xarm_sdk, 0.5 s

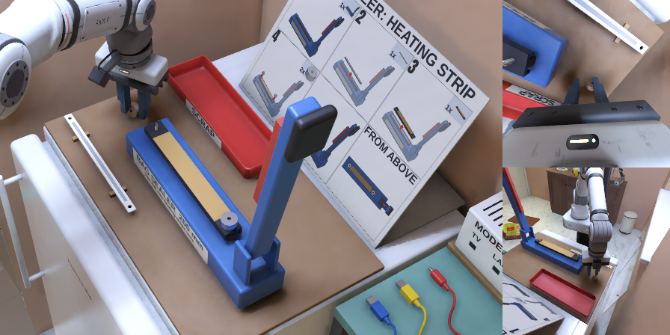R 638 287 44, 1 1 -100, -43 90 1, 24. Base. Camera 73 -575 1077, 46 46 -76, 75 -66 6
arm.set_servo_cartesian([638.3, 286.8, 43.6, 179.7, 0.6, -154.2])
arm.set_gripper_position(188)
base.move(0.0, 0.0, 0.0)

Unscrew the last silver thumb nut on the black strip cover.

arm.set_servo_cartesian([648.2, 291.0, 58.3, 180.1, 0.0, -154.2])
arm.set_gripper_position(327)
base.move(-0.2, 0.0, 0.0)
